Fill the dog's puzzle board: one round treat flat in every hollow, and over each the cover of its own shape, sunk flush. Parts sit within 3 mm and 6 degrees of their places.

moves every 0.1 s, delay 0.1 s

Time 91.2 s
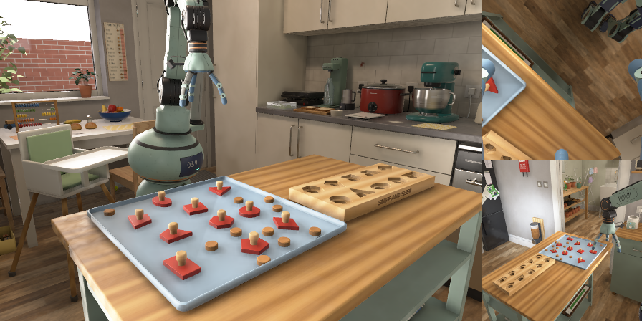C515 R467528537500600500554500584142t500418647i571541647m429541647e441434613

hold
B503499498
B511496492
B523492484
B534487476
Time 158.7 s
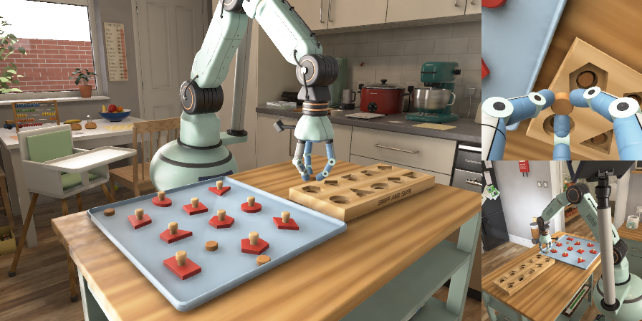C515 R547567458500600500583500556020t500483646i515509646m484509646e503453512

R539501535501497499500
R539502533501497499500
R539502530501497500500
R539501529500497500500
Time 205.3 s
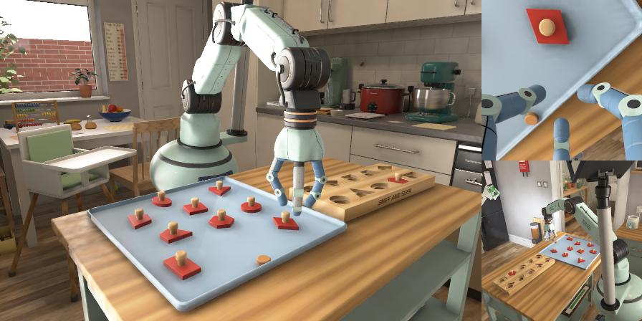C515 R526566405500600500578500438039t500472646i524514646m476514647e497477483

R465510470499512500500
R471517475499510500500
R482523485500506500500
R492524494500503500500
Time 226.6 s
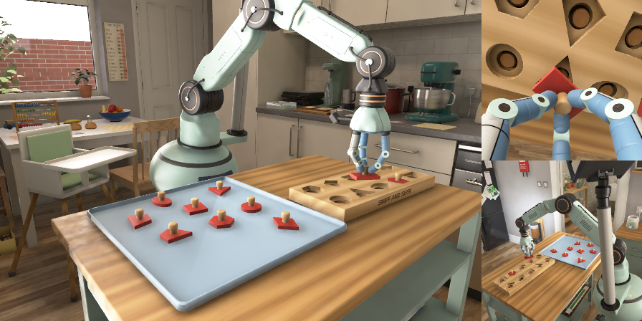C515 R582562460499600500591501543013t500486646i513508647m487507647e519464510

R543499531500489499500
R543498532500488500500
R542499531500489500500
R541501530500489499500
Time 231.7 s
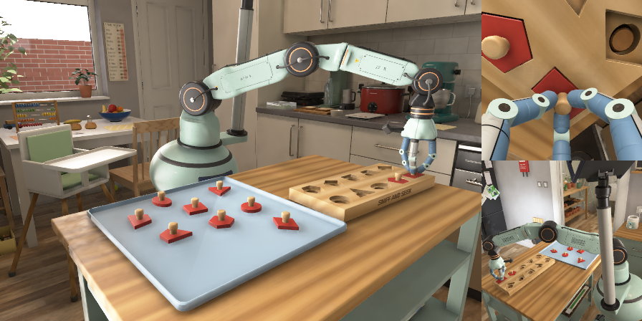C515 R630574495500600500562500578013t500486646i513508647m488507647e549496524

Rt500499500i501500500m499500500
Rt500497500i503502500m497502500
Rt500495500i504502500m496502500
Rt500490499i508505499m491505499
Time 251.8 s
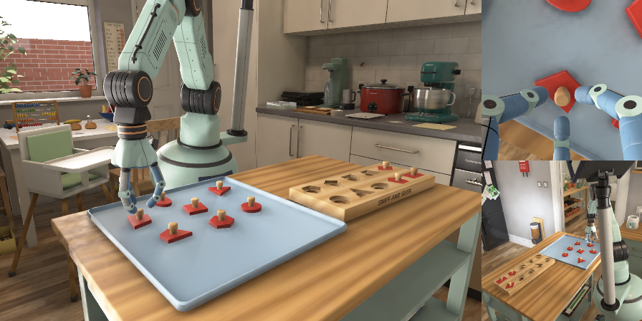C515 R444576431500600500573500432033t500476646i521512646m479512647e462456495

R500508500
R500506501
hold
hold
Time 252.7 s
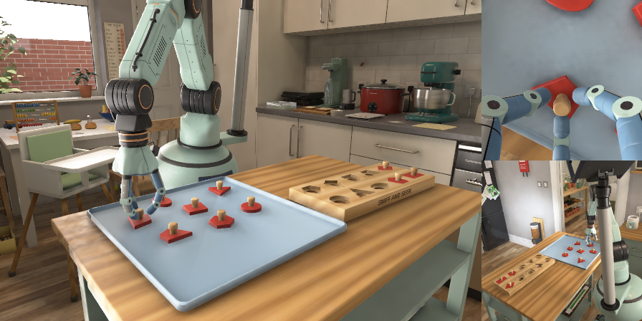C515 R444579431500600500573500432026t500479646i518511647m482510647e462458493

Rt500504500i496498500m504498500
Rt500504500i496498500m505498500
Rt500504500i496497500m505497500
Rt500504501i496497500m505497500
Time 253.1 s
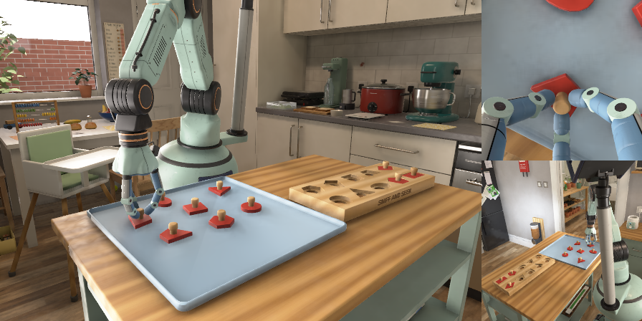C515 R444579431500600500573500432017t500484646i514508647m486508647e462458493

Rt500501500i498499499m503498499
Rt500505497i492496495m508496495
Rt500509494i487493492m513493491
Rt500510494i486492492m514492491
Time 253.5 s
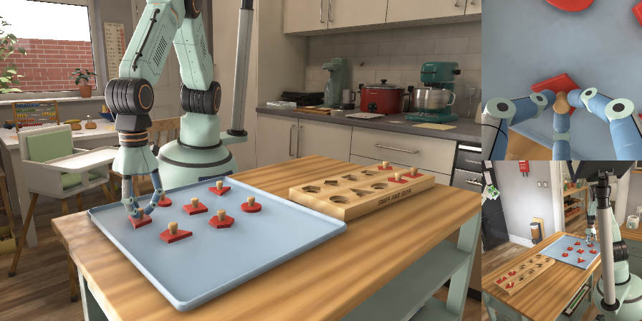C515 R444579431500600500573500432014t500485646i513507646m488507646e462458493

hold
Rt500509496m513493493
hold
hold
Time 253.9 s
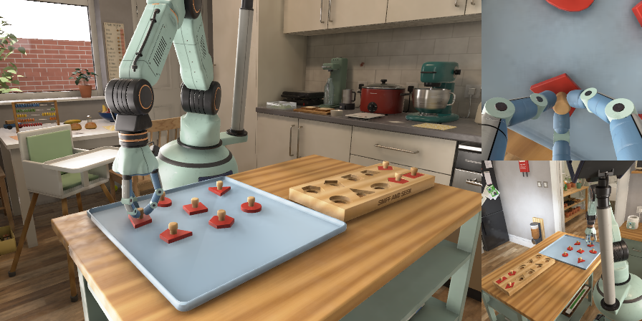C515 R444579431500600500573500432013t500485646i513507646m488507646e462458493

R500494500
R500487501
R500479502
R502474503
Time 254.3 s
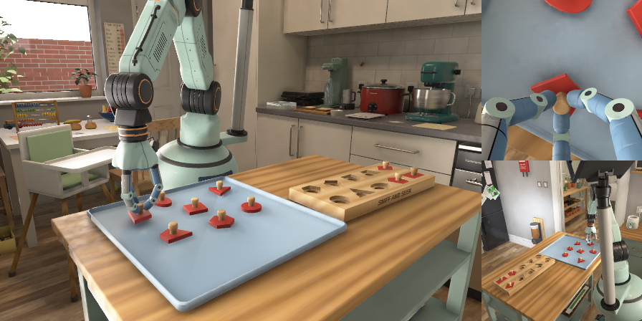C515 R444574432500600500573500432013t500485646i513507646m488507646e462455496

R512471506500497500500
R524472510500493500500
R535480515501489500500
R543490519501486500500
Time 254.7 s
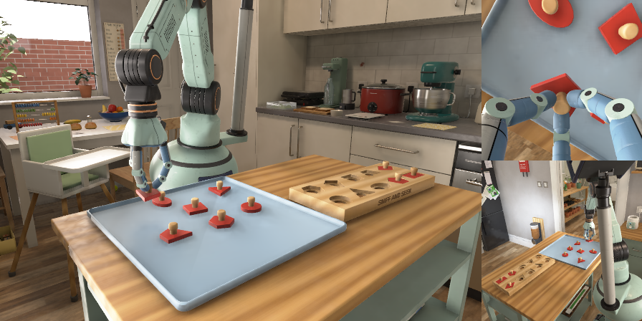C515 R451563435500600499578500438013t500485646i513507646m488507646e465450502

R546497522500485500500
R547499524500485499500
R547499522501485499500
R548500520501485499500
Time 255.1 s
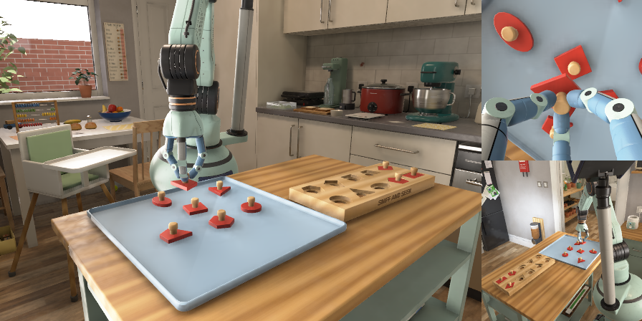C515 R471562444500600499590500456013t500485646i513507646m488507646e473445511

R548500520500485499500
R548499522500485500500
R547499522501486500500
R548499521501486499500
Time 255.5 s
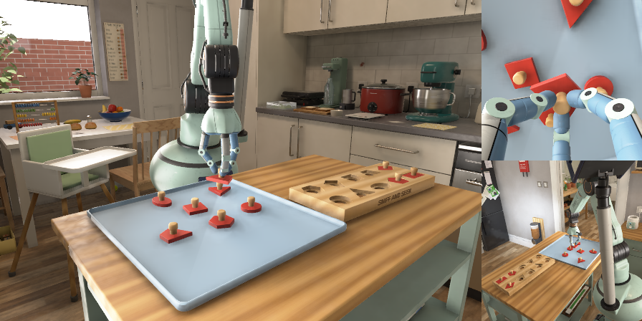C515 R492562453499600499597501478013t500485646i513507646m488507646e480442518

R549501520500485499500
R548502520500485499500
R549501521501485499500
R548500521501485499500
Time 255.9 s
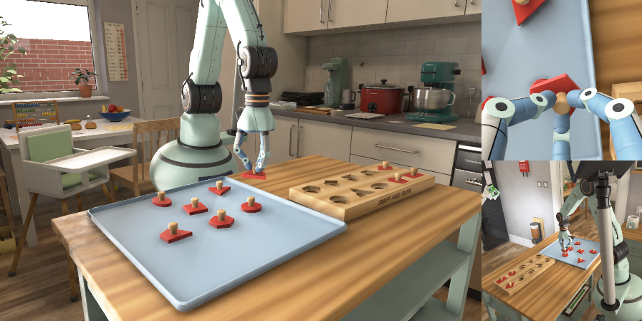C515 R513562462499600500600501500013t500485646i513507646m488507646e486442522

R547501521500485499500
R546502522500485499500
R547501523501486499500
R548499523501486499500
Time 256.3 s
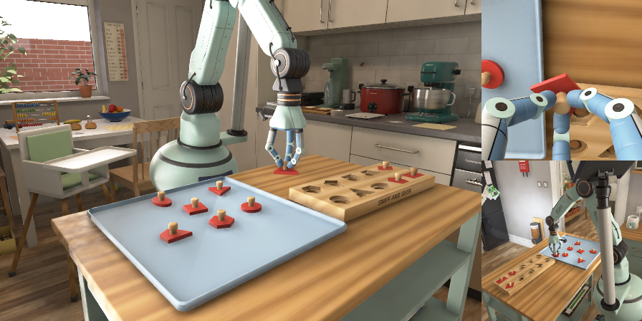C515 R534562472499600499597501523013t500485646i513507646m488507646e492443524

R548498523500485499500
R548497522500485499500
R548498524501485499500
R546498523501485499500
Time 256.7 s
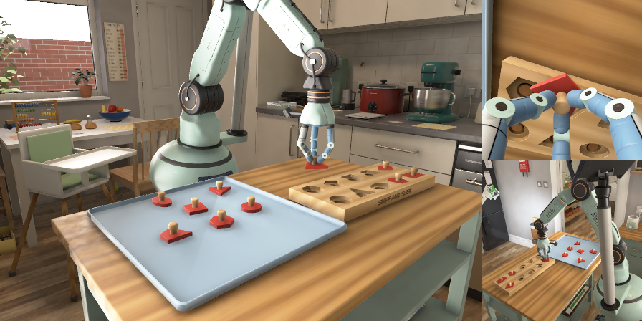C515 R558561483500600500589500546013t500485646i513507646m488507646e503446525

R547499522500485500500
R548500520500486499500
R547502519501486499500
R545502518500485499500
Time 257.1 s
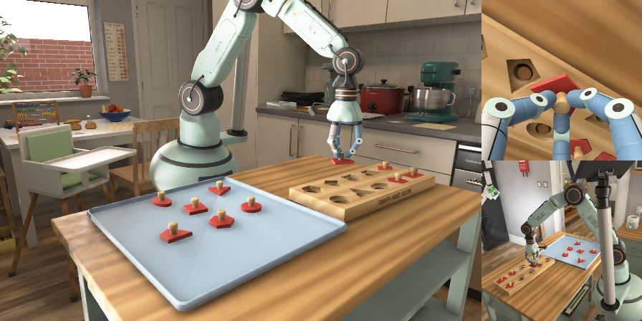C515 R576561491500600500578500562013t500485646i513507646m488507646e511450526

R543502518500486499500
R538503516500488499500
R531508513500490499500
R524512511500493500500
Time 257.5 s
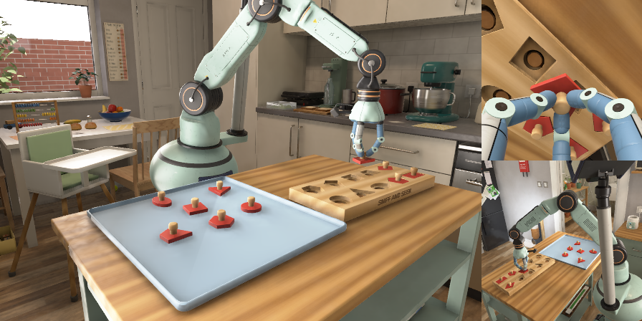C515 R594563499500600500564500577013t500485646i513507646m488507646e522457527

R513513506500496500500
R505512502
R501509501
R501506500
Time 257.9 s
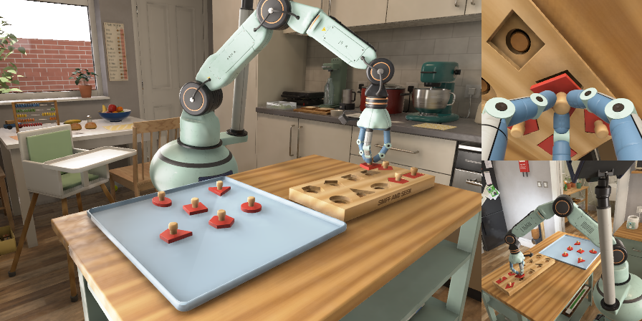C515 R599568501499600500560501580013t500485646i513507646m488507646e528462527

R501504500
R500504500
R500503500
R500502500
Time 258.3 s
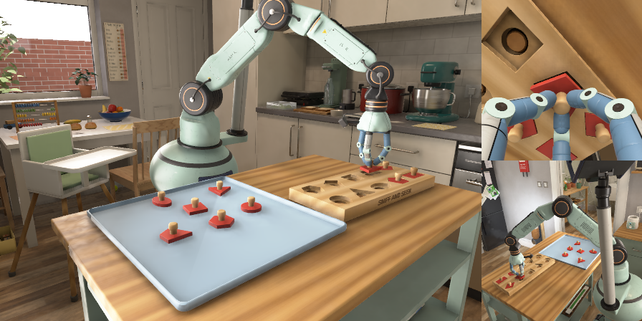C515 R599570501500600500560500580013t500485646i513507646m488507646e529463527

hold
R500501500
hold
R500500499
hold
Rt500510495i487494492m512493493
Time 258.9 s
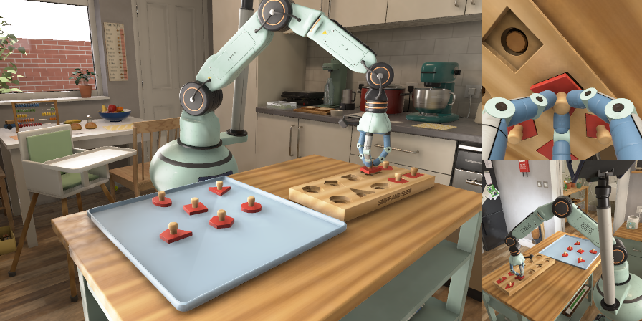C515 R599570501500600500560500580013t500485646i513507646m488507646e529463527

hold
R501500501
R501501501
R501502501
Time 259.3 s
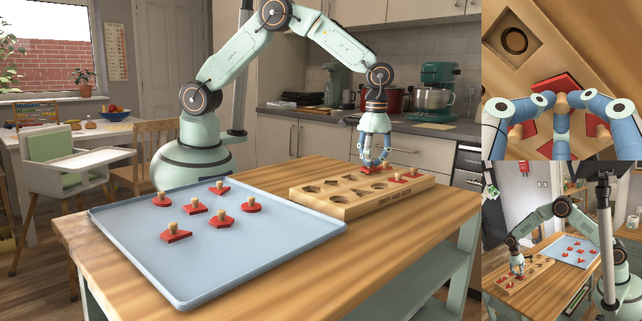C515 R599571501500600500560500580013t500485646i513507646m488507646e529463527

R501502501
hold
R500501500
R500501500
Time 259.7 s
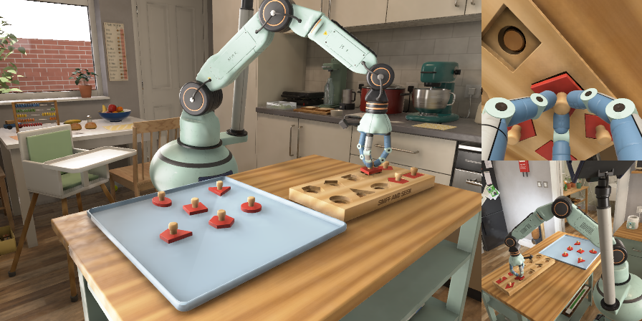C515 R600571501500600500560500580013t500485646i513507646m488507646e530464527

hold
hold
R500500500500499500500
R500500500500498500500
hold
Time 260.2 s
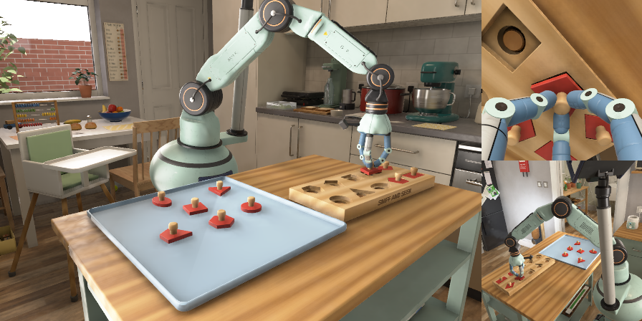C515 R600571501500600500559500581013t500485646i513507646m488507646e530464527

Ri488493494
hold
hold
hold
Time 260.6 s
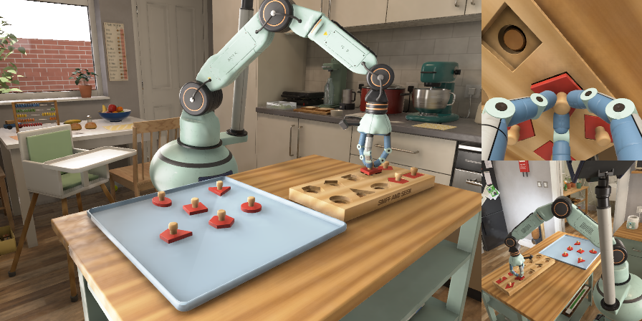C515 R600571501500600500559500581013t500485646i513507646m488507646e530464527

hold
R500500499
R500501499
R500503500
R500504501
R500504501
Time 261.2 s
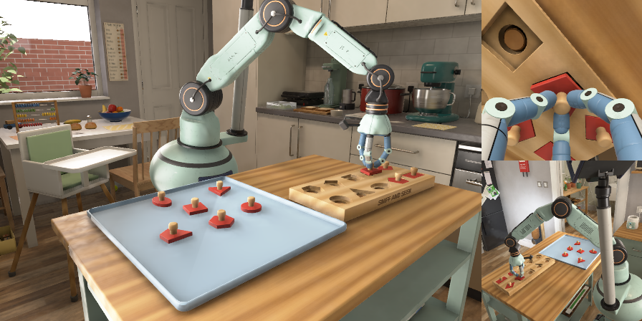C515 R600572501500600500559500581013t500485646i513507646m488507646e530464527

R500503500
R500503500
hold
R499501500
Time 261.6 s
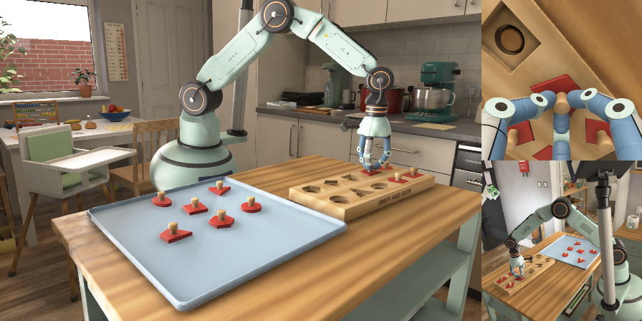C515 R600574501500600500559500581013t500485646i513507646m488507646e530465527

hold
R500500500
hold
hold
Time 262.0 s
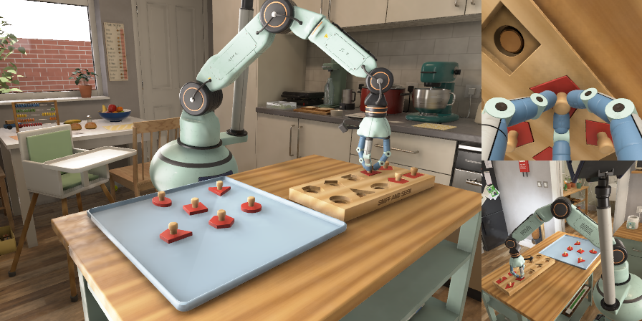C515 R599574501500600500559500581013t500485646i513507646m488507646e530465526

Rt500505498i493497497m507497497
Rt500501500i499500500m501500500
Rt500498500i502501500m498501500
Rt500496500i504502500m497502500
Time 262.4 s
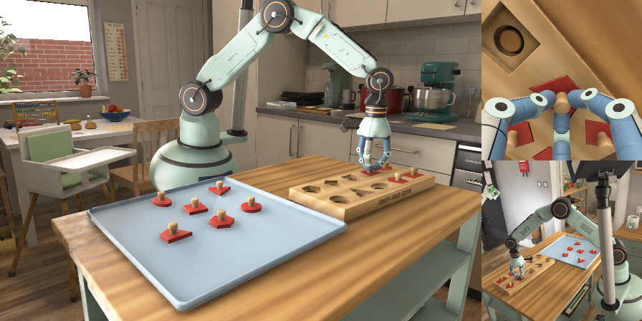C515 R599574501500600500559500581015t500484646i514508647m487507647e530465526

Rt500492500i507504500m492504500
Rt500492500m492504500
Rt500495500m495503500
hold
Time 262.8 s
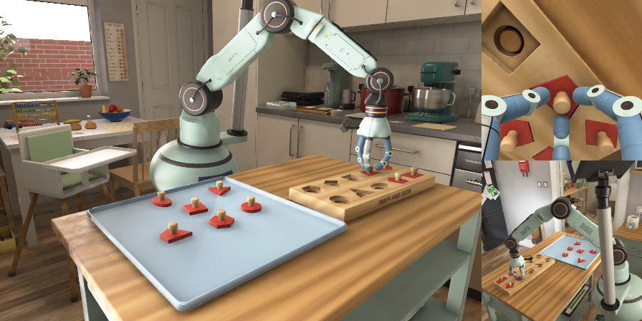C515 R599574501500600500559500581031t500476646i520511647m480511647e530465526

hold
hold
R500494500
R499488500
R494482498500502500500
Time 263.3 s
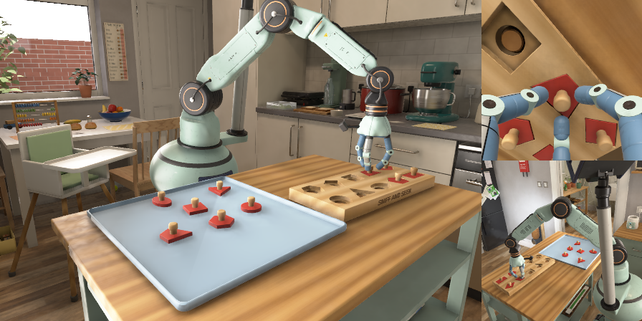C515 R599572501500600500559500581032t500476646i521512647m479512647e530464527

R486481496500504500500
R473484492500507500500
R460490489501510500500t500500501
R452494486501512500500
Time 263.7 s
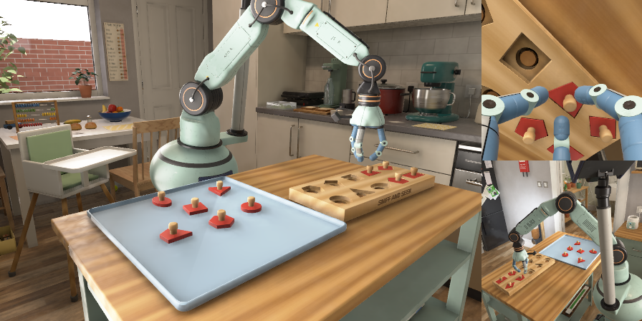C515 R591565499500600500565500576033t500476646i521512647m479512647e524458527

R449497485500513500500
R449499485500513501500
R449500484500513501500
R448500483500514501500
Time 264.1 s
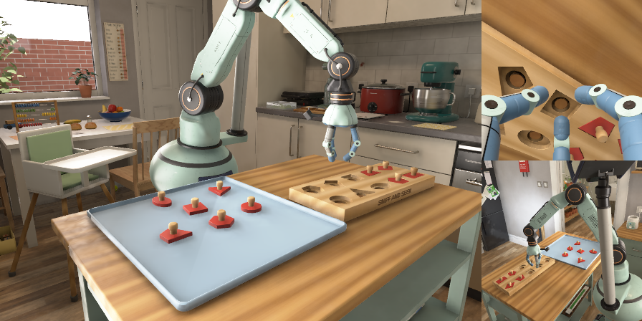C515 R569564493501600500578499562033t500475647i521512647m479512647e510449527

R447500483500514501500
R449501485500513501500
R451502487500513501500
R449502487500513501500
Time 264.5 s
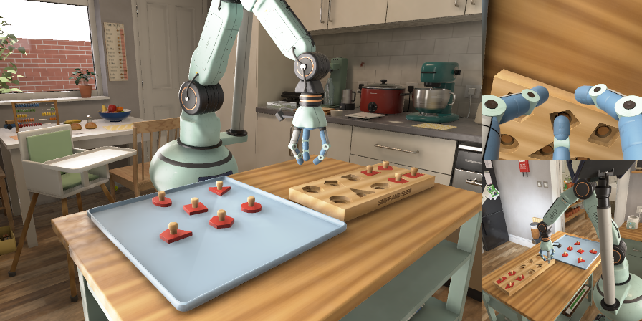C515 R546564486501600500590499545033t500475647i521512647m479512647e498443527

R448500486499513501500
R448500486499513501500
R449501485500513501500
R449501486500513501500
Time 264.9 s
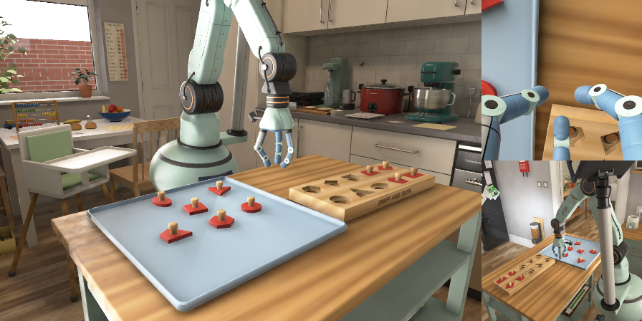C515 R523565480501600500597499526033t500475647i521512647m479512647e488440529

R449500486500513501500
R449499486500513501500
R448499485500514501500
R447499485500514501500
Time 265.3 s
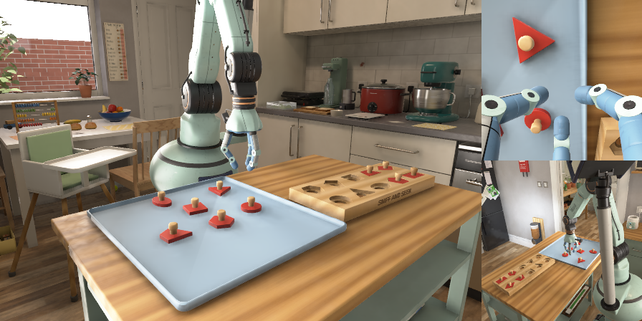C515 R501565474501600500600499506033t500476647i521512647m479512647e482438530

R447498484500513501500
R448500485500513502500
R450502485500513502500
R449502484499513501500
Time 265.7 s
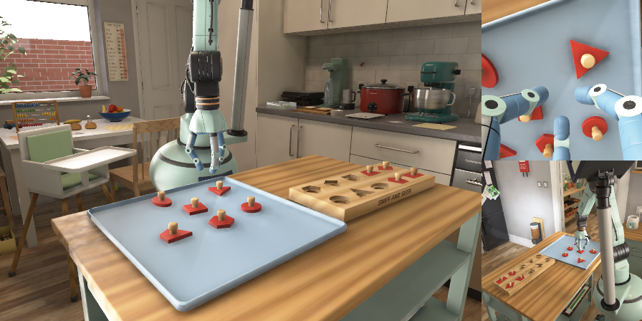C515 R475565467501600501599499483033t500476647i521512647m479512647e475438526

R447502484499513501500
R451504485500512501500
R457507485500511501500
R470512489500508501500
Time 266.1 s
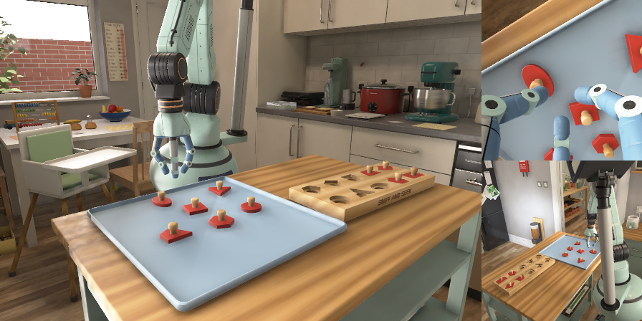C515 R456566462501600500594499467033t500476647i521512647m479512647e471440521

R482517493500505501500
R492517497
R498513499500501501500
R501507500
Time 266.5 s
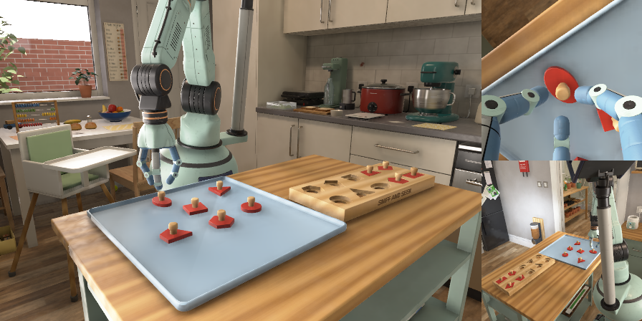C515 R449572459501600500592499461033t500476647i521512647m479512647e467443514

R501502500
hold
hold
hold
R500505499
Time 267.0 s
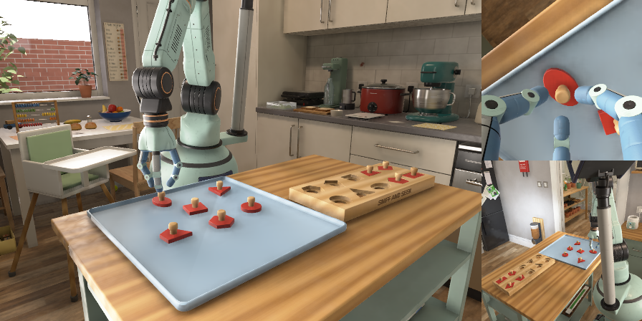C515 R450574459500600500592500461033t500476647i521512647m479512647e467444512

R501510499
R501512500
R501512501
R500509502
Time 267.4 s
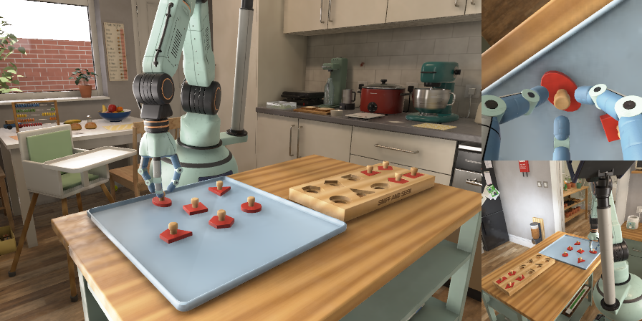C515 R450578459500600500592500461033t500476647i521512647m479512647e466446510

R500505500
R500502500
hold
R500500500
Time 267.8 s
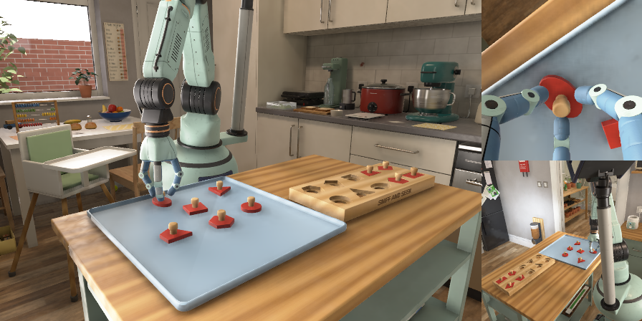C515 R450580460500600500592500461033t500476647i521512647m479512647e466447508

hold
Rt500506500i495497500m504498500
hold
Rt500506500m504497500
Rt500506500i495497500m505497500
Rt500506500i495497500m505497500
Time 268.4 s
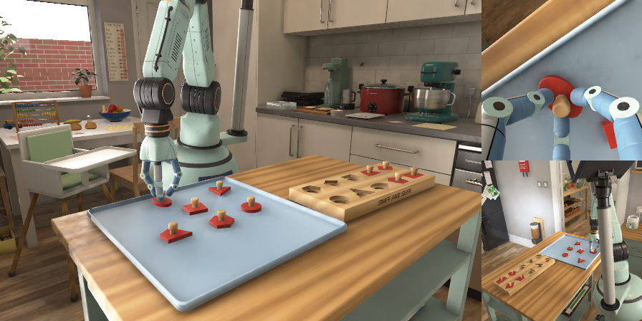C515 R450580460500600500592500461022t500482647i516509647m483510647e466447508

Rt500506500i495497500m505498500
Rt500502499i498499499m502499499
Rt500505497i493496496m507496496
Rt500509495i488493493m512493493
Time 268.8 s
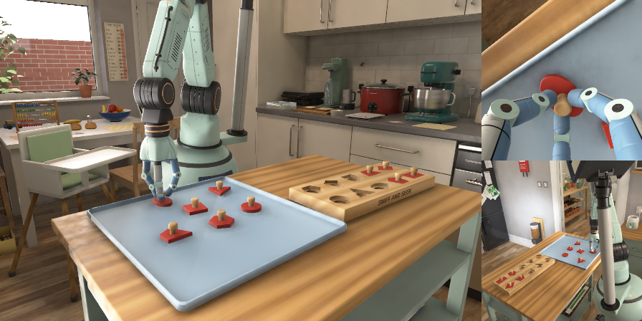C515 R450580460500600500592500461016t500486647i514508647m485508647e466447508

Rt500512494i486492492m514492492
Ri486492492
R500499500
R500494500t500510495
R500488499
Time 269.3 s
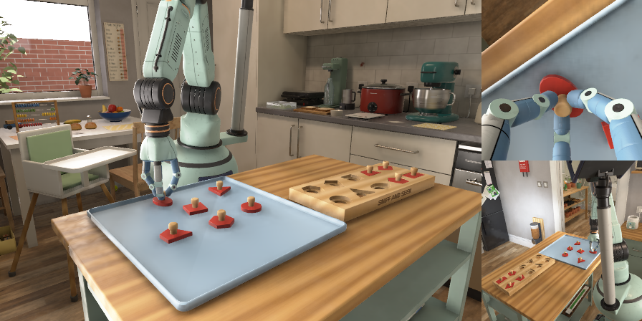C515 R450579460500600500592500461013t500487646i513507646m486508646e466446509

R501480500
R503474501500499500500
R512471501500496500500
R524473501500493500500
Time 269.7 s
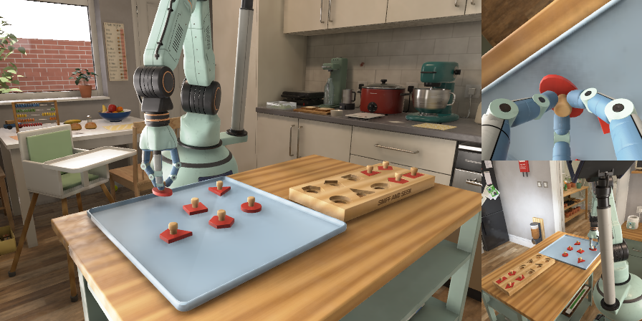C515 R451571460500600500592500461013t500487646i513507646m486508646e467443514

R537480503500490500500
R547488506500488500500
R551495505500487500500
R551499503501486499500
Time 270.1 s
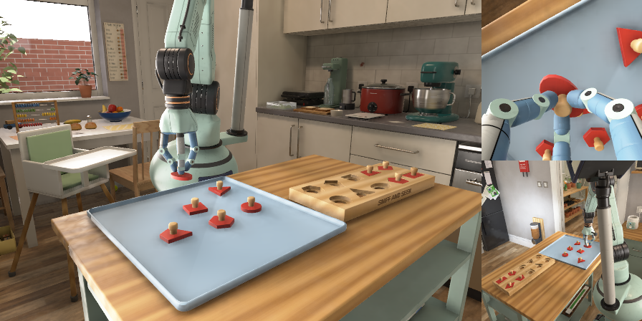C515 R468562461499600499597501477013t500487646i513507646m486508646e475439524

R552501503501486499500
R553501502500486499500
R554501503500486499500
R552500504500486499500
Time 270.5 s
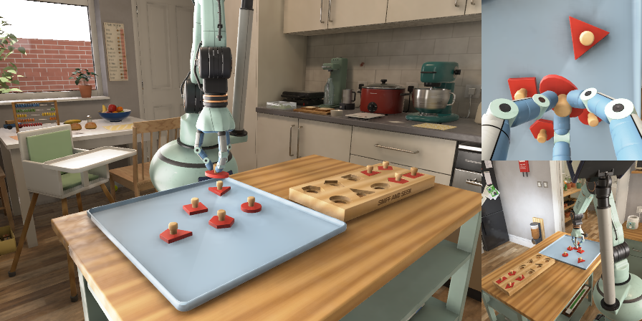C515 R488562462499600500600501495013t500487646i513507646m486508646e479440524

R552499504500486499500
R554499505500486499500
R554500504500486499500
R554501503500486499500
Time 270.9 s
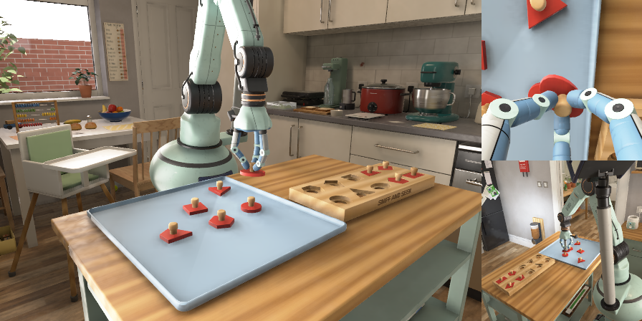C515 R514562464499600500598501519013t500487646i513507646m486508646e487442523

R553501503501486499500
R553500503501486499500
R553501504500486499500
R551502505500486499500
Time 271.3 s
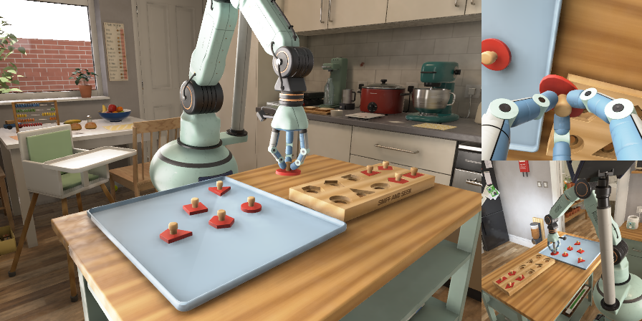C515 R538562466499600500592501540013t500487646i513507646m486508646e497446519

R549501505500486499500
R550501505500486499500
R551501504500486499500
R550500503500487499500
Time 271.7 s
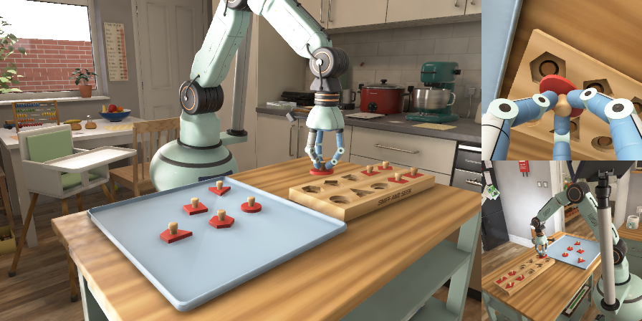C515 R557562468499600500583501556013t500487646i513507646m486508646e505451517

R551499504500487499500i486494492m513491492
R551499504500486499500
R548502504500487499500
R543505503500488499500
